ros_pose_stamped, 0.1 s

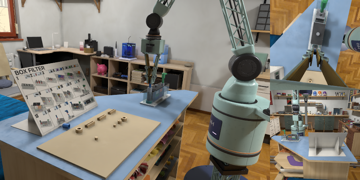R 484 -200 163, -1 1 -100, -81 58 1, 12. Base. Camera 751 1014 465, -14 -95 -29, -99 13 6
pose: {position: {x: 0.4842, y: -0.1995, z: 0.1626}, orientation: {x: 0.457, y: -0.889, z: -0.006, w: 0.003}}
gripper: {position: 0.0124}
base: {forward: 0.0000, left: 0.0000, turn_left: 0.000}

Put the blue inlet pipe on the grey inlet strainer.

pose: {position: {x: 0.4842, y: -0.1995, z: 0.1576}, orientation: {x: 0.457, y: -0.889, z: -0.006, w: 0.003}}
gripper: {position: 0.0000}
base: {forward: 0.0000, left: 0.0001, turn_left: 0.000}
